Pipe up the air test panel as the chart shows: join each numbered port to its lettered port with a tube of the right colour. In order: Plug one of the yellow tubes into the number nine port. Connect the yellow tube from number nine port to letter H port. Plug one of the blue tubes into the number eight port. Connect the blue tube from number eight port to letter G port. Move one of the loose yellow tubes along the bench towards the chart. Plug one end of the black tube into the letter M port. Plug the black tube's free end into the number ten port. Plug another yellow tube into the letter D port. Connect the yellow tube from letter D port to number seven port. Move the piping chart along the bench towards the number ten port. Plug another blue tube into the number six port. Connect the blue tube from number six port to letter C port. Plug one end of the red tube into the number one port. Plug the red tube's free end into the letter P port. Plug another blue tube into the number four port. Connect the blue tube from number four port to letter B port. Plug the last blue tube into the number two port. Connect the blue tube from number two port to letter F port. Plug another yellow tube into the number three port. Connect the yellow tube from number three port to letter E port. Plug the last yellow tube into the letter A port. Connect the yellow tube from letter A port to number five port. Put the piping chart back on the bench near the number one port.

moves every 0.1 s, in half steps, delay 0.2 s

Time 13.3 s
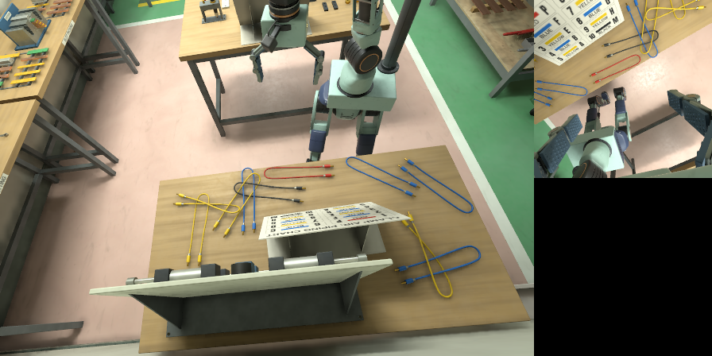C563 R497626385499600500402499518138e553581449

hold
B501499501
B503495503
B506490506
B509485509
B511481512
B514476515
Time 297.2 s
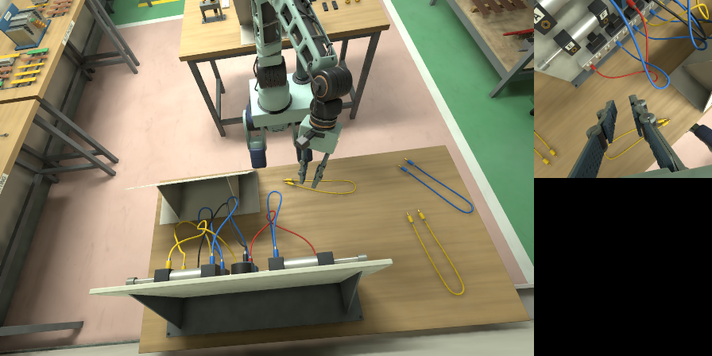C563 R510669333484592465410500543026e486580434

hold
R500500500
hold
B500501500
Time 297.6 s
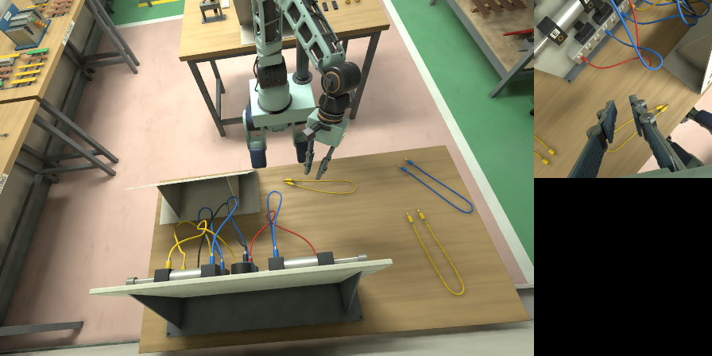C563 R514672340481593467413500550026e487580435

B501503500
B502507500
B503511500
B503515500
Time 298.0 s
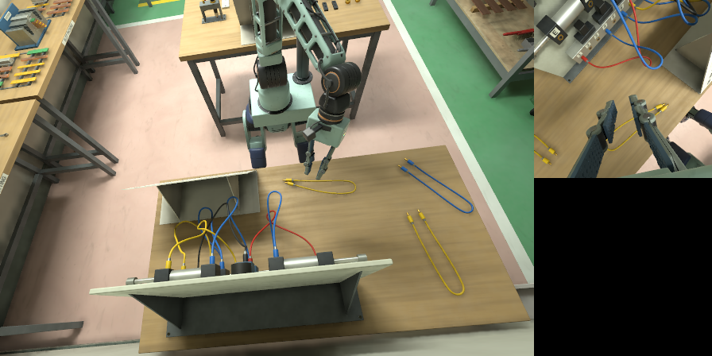C563 R514672340482593468413500550026e487580435

B504518500
B505521500
B506524501
B506528501
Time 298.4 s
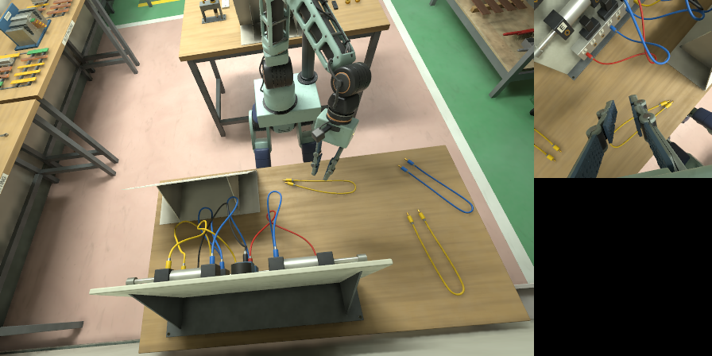C563 R521672339482593468413500550026e493580434

B506530500
B507532500
B508533500
B509535500
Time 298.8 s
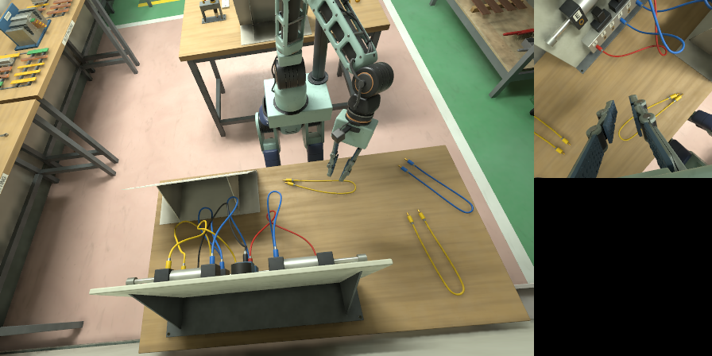C563 R533672337482593467413500549026e505580433

B509537500
B509538501
B509539501
B509539501
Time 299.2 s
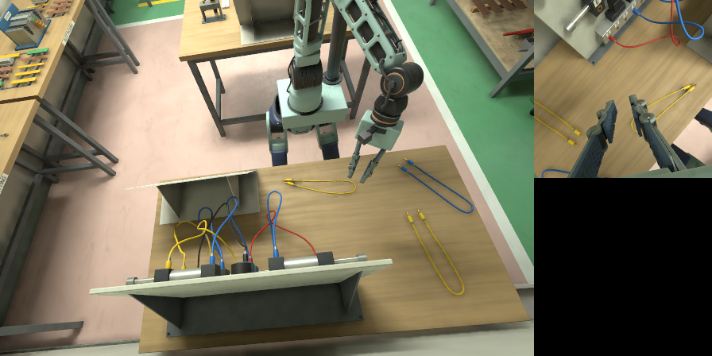C563 R548672335482593468413500549026e521580430

B508539500
B508538500
B509537500
B509535501
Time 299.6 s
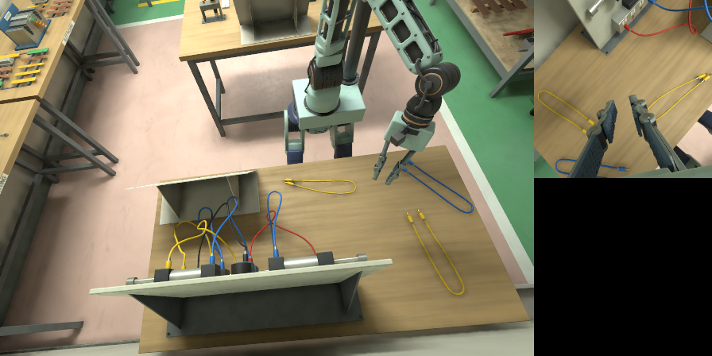C563 R566672332482593467413500549026e538580428

B508534501
B507533500
B506529500
R497500499 B506527500
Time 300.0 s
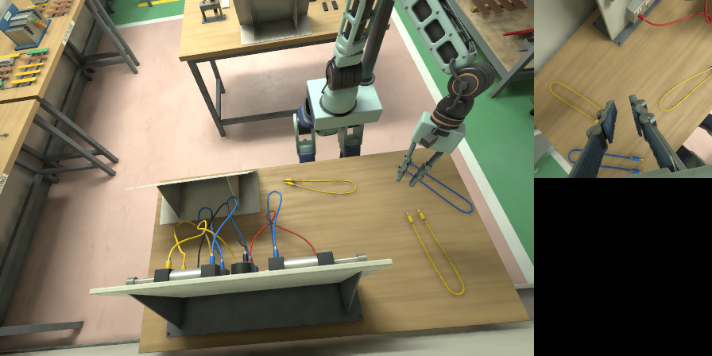C563 R582672330482593467413500549026e554580426

B506524500
B505521500
B504518500
B503515500
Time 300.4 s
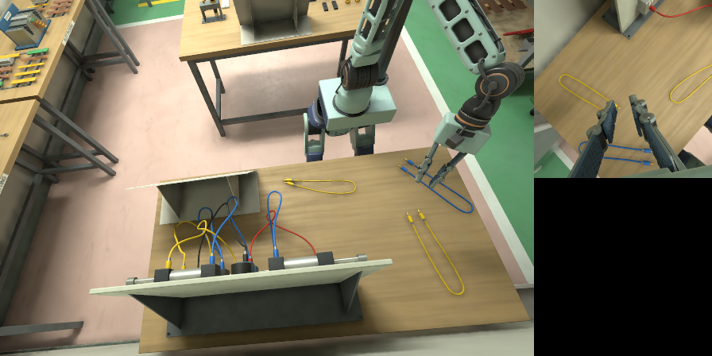C563 R594672328482593467413500549026e566580424

B503511500
B502507500
hold
hold
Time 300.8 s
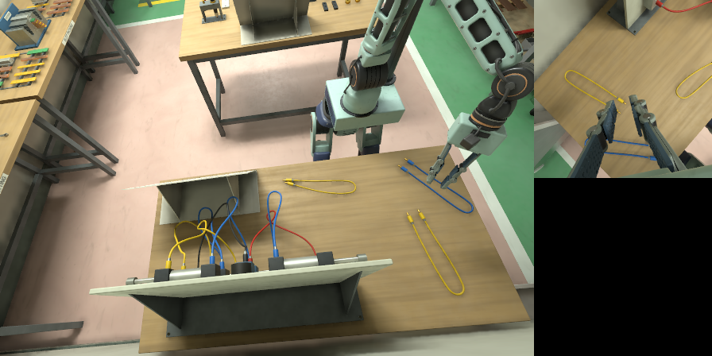C563 R601672327482593467413500549026e573580423

hold
hold
hold
R501522497509496490503
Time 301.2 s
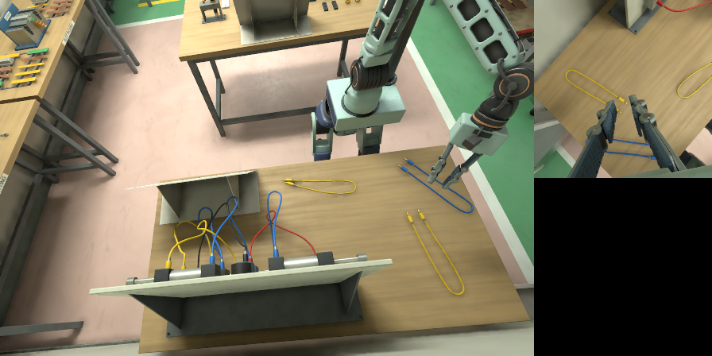C563 R601672327482593467413500549026e574580423

R504548492521494480500
R504572488523492475500
R508588487522490471500
R511598488520492472500
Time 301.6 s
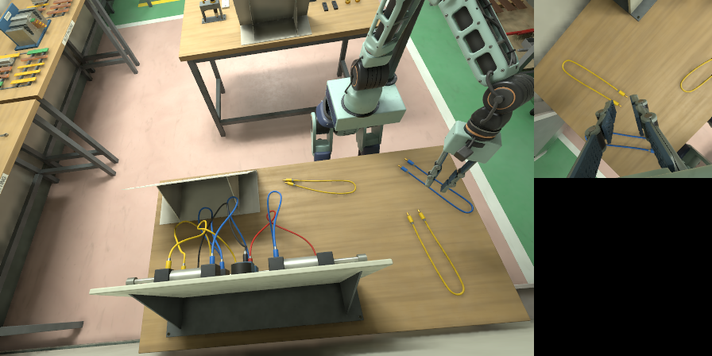C563 R602679326491597476412504547029e573580419

R513602483516498473500
R518602473510508480500
R522594465502520489500
R525570462496528499500
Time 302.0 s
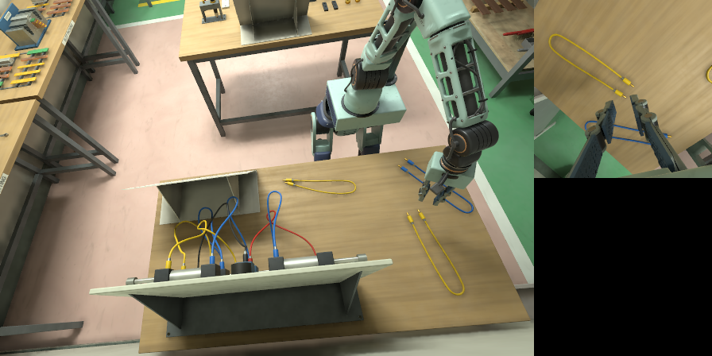C563 R604700323511599490412514545029e572584402

R525550462491534505500
R522532467489534510500
R519522470490534514500
R518516479490536514500
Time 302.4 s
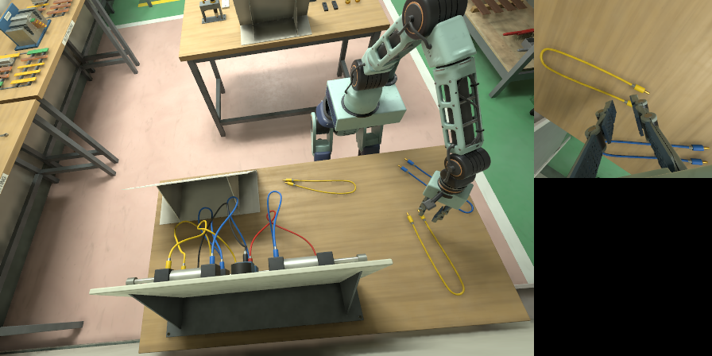C563 R609715314509599485423516562029e575591389

R514514487492536513500
R511510494492534513500
R509508501494536515500
R507506508496536514500
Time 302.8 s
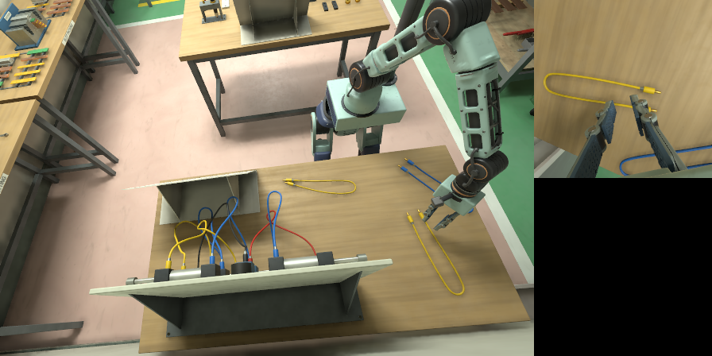C563 R613718310494598479441513579029e587594386

R505504515496536512500
R503500522498536511500
R501498527498536511500
R498498532499536511500
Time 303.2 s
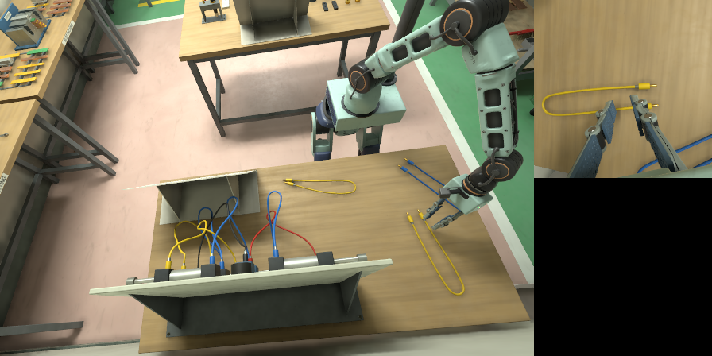C563 R614720313480596480463511592029e598597387

R498496537499536511500
R497494541501536510500
R497494546501536510500
R496494550503536509500e511502507
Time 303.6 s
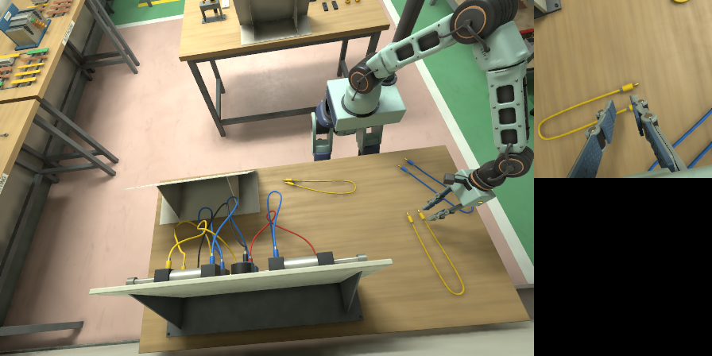C563 R614719320468594487488510599029e605598390

R498496556503536509500
R495496561505536509500
R497496566505536509500
R498494579507538508500
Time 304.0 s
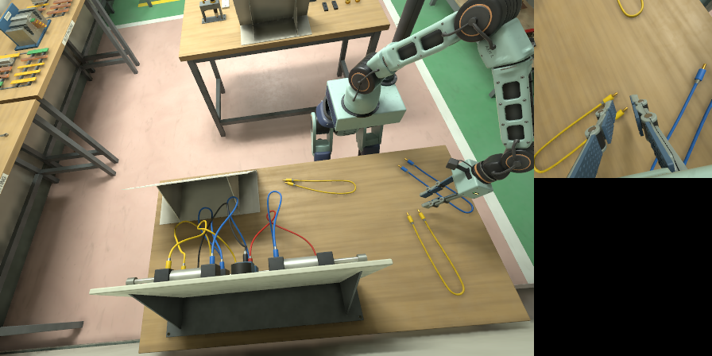C563 R613718331460592498515509599029e608599392

R499496589509536508500
R499502596509534508500
R500508597509532508500
R497518584510528505500
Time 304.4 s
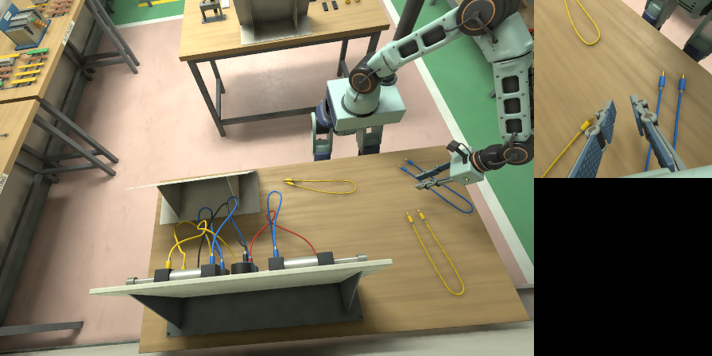C563 R613717349456589514541506591029e610598396

R497528566510526503500
R495536542510522503500
R495538523509514501500
R499526509504508501500
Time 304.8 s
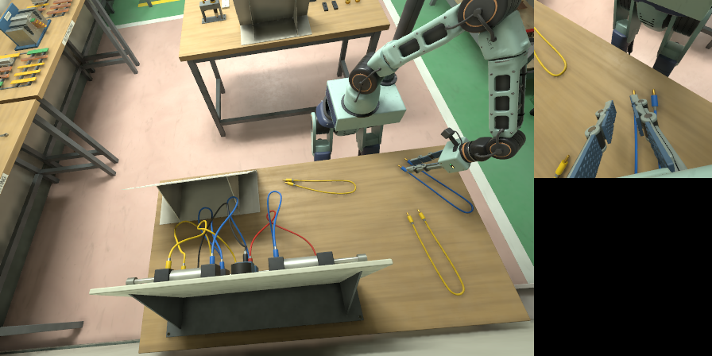C563 R612722366457586528559502581029e611597398

R501508502
hold
hold
hold
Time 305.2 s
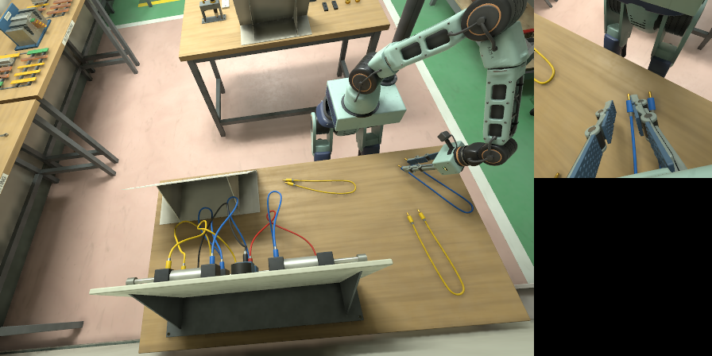C563 R612726368458585533563500578029e613600395

hold
hold
R498498501
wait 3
R503516503499500496500
R504532507498498494500
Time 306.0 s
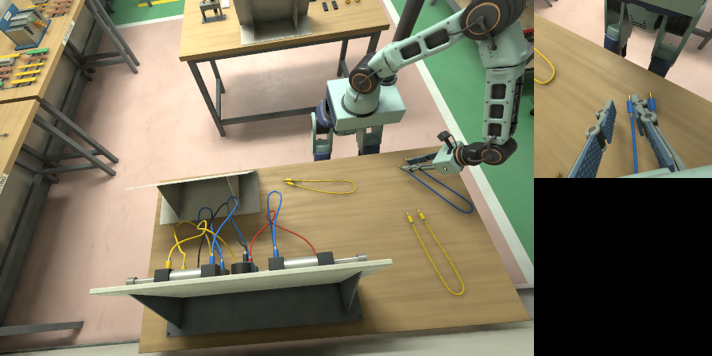C563 R611726368458585533563500578029e613600395

R503538509499498496500
R503536508e523516499
R501532504499500498500e523516500
R500524500
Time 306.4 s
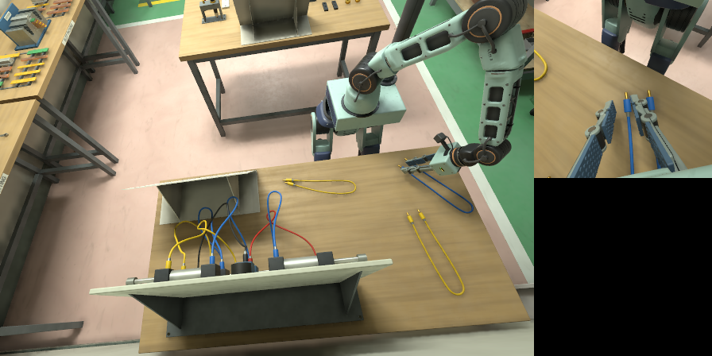C563 R612731369460586532562499579029e614602394

R499512498
hold
hold
R502500499497500499471
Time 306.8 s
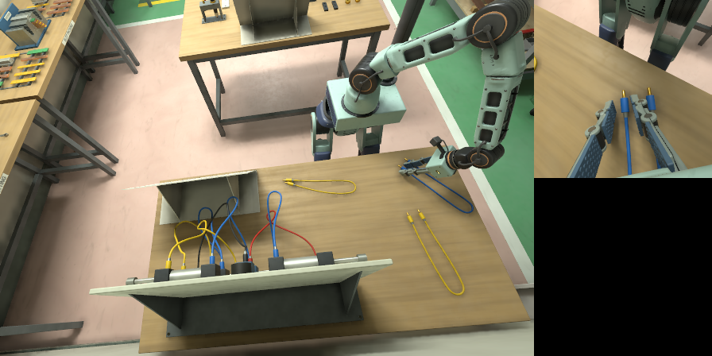C563 R612736369461586532562499578029e618604393

hold
R500500500500500500500
hold
hold
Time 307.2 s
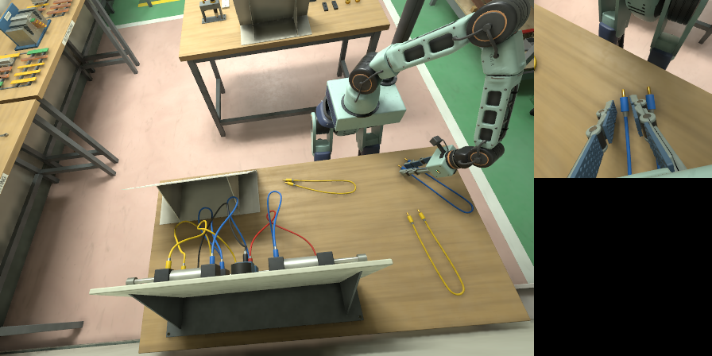C563 R612736369461587531562500578022e618604394

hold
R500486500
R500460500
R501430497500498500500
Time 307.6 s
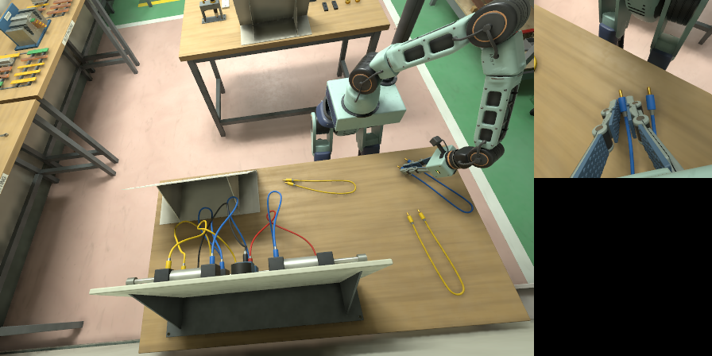C563 R612736369461587531562500578013e618604393

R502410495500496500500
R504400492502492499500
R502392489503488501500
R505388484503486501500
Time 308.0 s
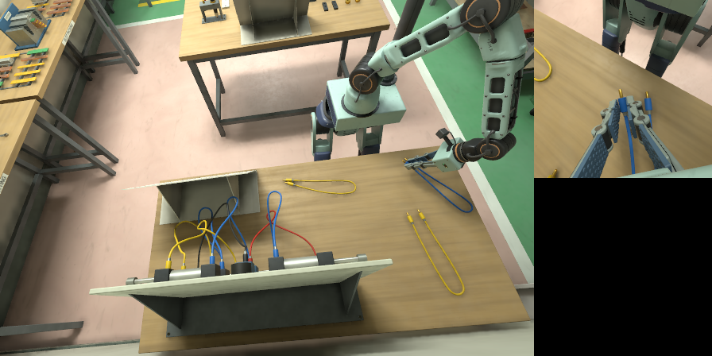C563 R613723369461587530561500579014e612597399

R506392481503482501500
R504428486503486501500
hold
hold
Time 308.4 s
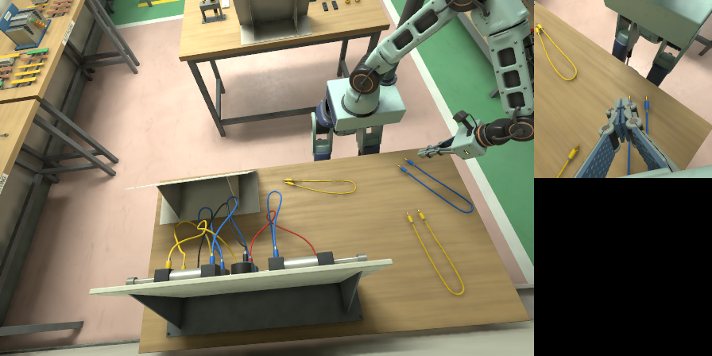C563 R614699366459587526552499585000e602589408

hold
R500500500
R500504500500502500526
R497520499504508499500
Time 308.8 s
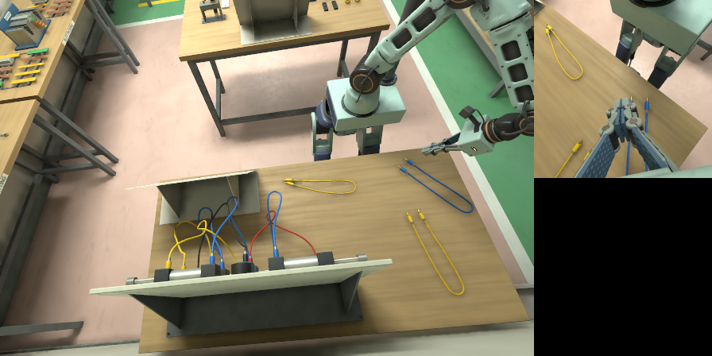C563 R614696365458587526550498587000e601589408

R494538500508514497500
R492556503507520496500
R492566509503524497500
R492570513500524500500
